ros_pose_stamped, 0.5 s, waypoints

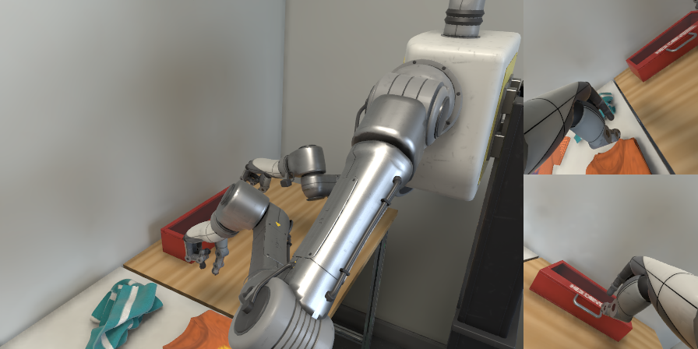R 553 -22 985, 42 0 -91, 91 1 42, 7, tips 16 34 134, 17 67 136, 7 47 80, -11 44 71. L 447 297 961, 0 -1 -100, -100 -1 0, 9, tips 16 -33 134, 16 -69 135, 7 -47 80, -11 -44 71. Base. Camera -85 913 1570, 49 -77 -42, -84 -54 1
right_pose: {position: {x: 0.5529, y: -0.0220, z: 0.9845}, orientation: {x: 0.688, y: 0.693, z: 0.154, w: 0.153}}
right_gripper: {position: 0.0069}
right_thumb: {thumb_x: 0.0158, thumb_y: 0.0337, thumb_z: 0.1342}
right_index: {index_x: 0.0167, index_y: 0.0669, index_z: 0.1356}
right_middle: {middle_x: 0.0065, middle_y: 0.0468, middle_z: 0.0801}
right_ring: {ring_x: -0.0107, ring_y: 0.0437, ring_z: 0.0711}
left_pose: {position: {x: 0.4469, y: 0.2972, z: 0.9610}, orientation: {x: 0.712, y: -0.702, z: 0.004, w: 0.001}}
left_gripper: {position: 0.0092}
left_thumb: {thumb_x: 0.0156, thumb_y: -0.0325, thumb_z: 0.1340}
left_index: {index_x: 0.0164, index_y: -0.0691, index_z: 0.1352}
left_middle: {middle_x: 0.0067, middle_y: -0.0467, middle_z: 0.0801}
left_ring: {ring_x: -0.0110, ring_y: -0.0437, ring_z: 0.0712}
base: {forward: 0.0000, left: 0.0000, turn_left: 0.000}

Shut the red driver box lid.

finished: true
